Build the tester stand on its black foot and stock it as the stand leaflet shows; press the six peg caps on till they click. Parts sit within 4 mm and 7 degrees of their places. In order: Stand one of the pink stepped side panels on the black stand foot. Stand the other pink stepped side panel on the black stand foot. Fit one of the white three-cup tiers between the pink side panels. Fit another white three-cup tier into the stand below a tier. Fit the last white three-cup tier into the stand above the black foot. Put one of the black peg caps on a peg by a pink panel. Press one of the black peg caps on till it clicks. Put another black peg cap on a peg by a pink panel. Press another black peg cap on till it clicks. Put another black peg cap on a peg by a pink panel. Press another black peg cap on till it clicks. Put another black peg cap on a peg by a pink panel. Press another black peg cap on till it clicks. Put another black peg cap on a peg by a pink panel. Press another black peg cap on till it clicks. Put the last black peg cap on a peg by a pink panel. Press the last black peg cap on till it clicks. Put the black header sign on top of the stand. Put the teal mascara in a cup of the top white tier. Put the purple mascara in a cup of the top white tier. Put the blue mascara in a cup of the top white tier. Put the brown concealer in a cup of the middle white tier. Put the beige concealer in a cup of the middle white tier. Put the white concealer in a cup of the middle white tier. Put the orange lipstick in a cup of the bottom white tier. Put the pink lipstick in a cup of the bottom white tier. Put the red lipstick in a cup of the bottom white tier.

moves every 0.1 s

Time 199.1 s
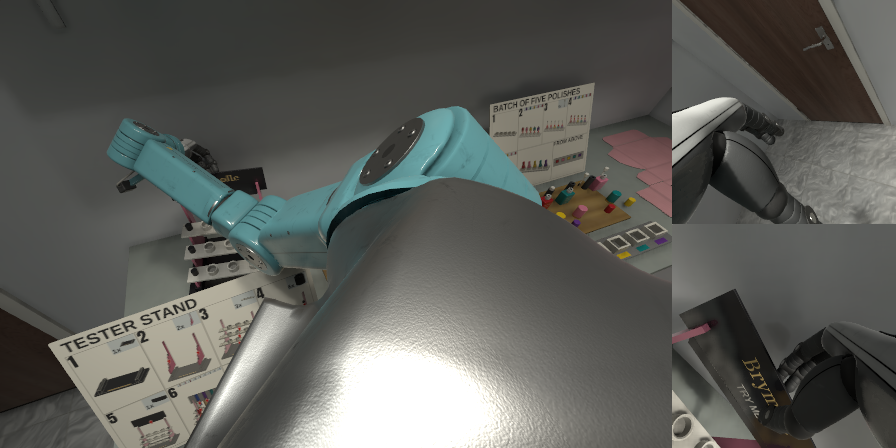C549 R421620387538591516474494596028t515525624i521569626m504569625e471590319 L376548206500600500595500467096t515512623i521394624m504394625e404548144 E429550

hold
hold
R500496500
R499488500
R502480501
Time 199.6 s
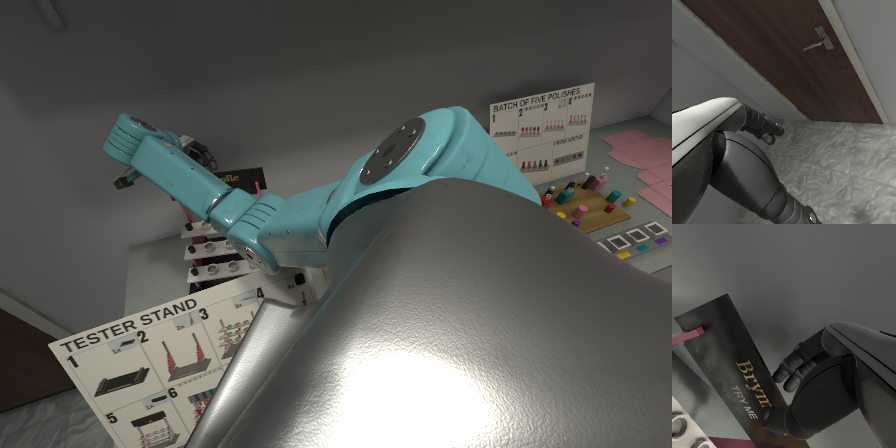C549 R421617387538591516474494596029t515525624i521569626m504569625e471589319 L376548206500600500595500467096t515512623i521394624m504394625e404548144 E429550

R508475503499499500500
R520478505499497501500
R537488507498495502500
R550496509497494503500
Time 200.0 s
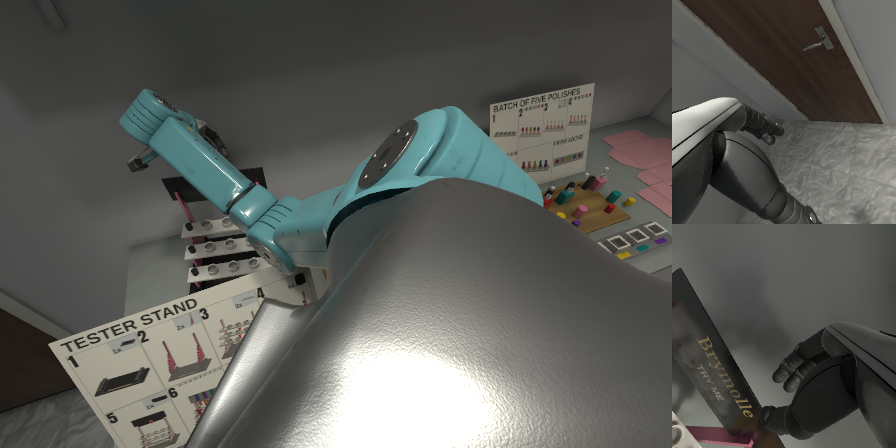C549 R432610390535592516469495595029t515525624i521569626m504569625e477592321 L376548206500600500594500467096t515512623i521394624m504394625e404548144 E429550

R555497510497493503500
R556496511497493503500
R555496512497493503500
R556498513497493503500
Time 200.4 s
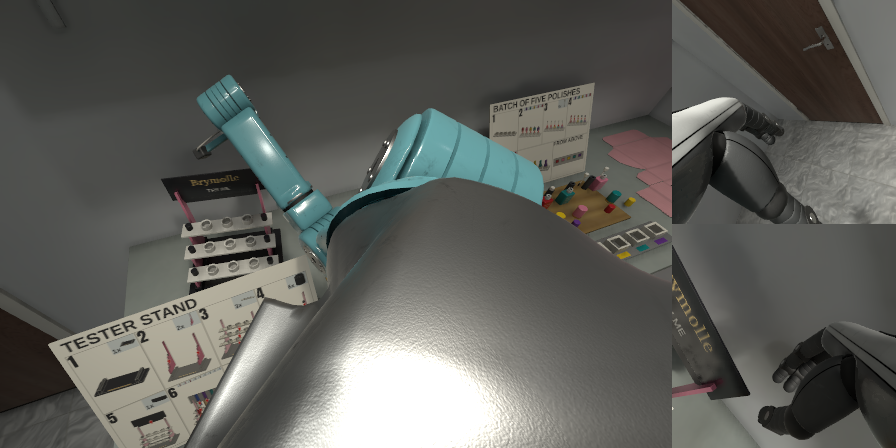C549 R456608394528595516459497591029t515525624i521569626m504569625e495600323 L376548206500600500594500467096t515512623i521394624m504394625e404548144 E429550

R558501514497493502500
R559504511497493502500
R558505507497493503500
R557507503497493503500
